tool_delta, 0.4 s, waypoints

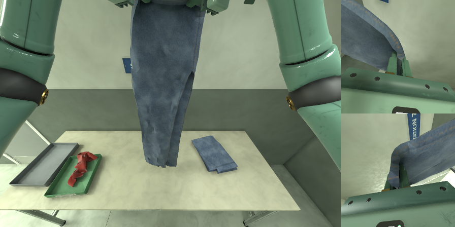R 62 -67 472, -48 20 85, -6 96 -26, 8. L -74 -76 474, 46 25 85, 5 -96 26, 8. Base. Head 0 37. Camera 1817, 0 60 80, 100 0 0

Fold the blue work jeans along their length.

R500502500503499504496 L499503499502501504499 B500500500 E500501
